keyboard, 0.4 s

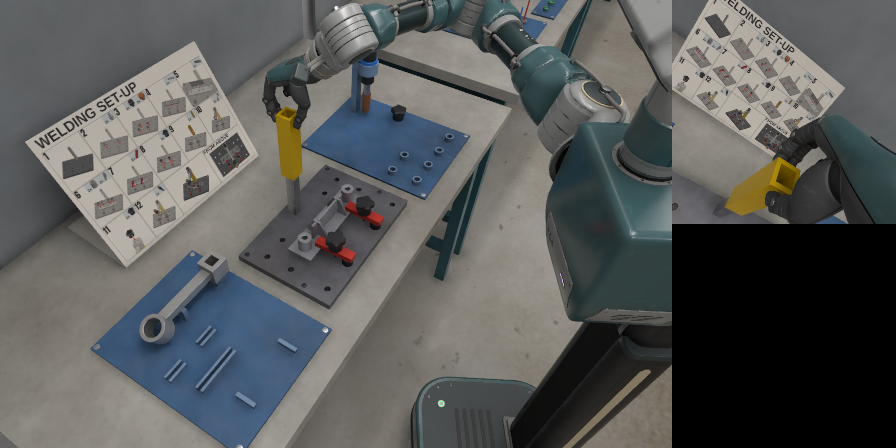R -88 592 773, -8 100 -1, -84 -6 54, 26, tips 14 24 124, 23 65 125, 6 66 125, -10 42 56, -22 42 51. Base. Camera 860, 0 76 65, 100 -1 0

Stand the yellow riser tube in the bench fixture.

> f58 s1 x15
